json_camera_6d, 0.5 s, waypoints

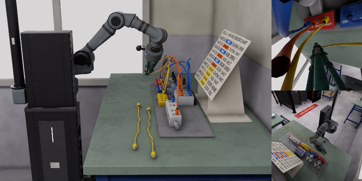R 71 -112 2032, -18 61 77, 40 76 -51, 18. Base. Camera 1444, -1 -96 -29
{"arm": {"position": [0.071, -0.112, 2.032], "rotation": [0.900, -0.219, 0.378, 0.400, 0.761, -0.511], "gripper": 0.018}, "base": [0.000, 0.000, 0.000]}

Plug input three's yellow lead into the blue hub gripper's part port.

{"arm": {"position": [0.073, -0.115, 1.955], "rotation": [0.711, -0.344, 0.613, 0.701, 0.286, -0.653], "gripper": 0.000}, "base": [0.000, 0.000, 0.000]}
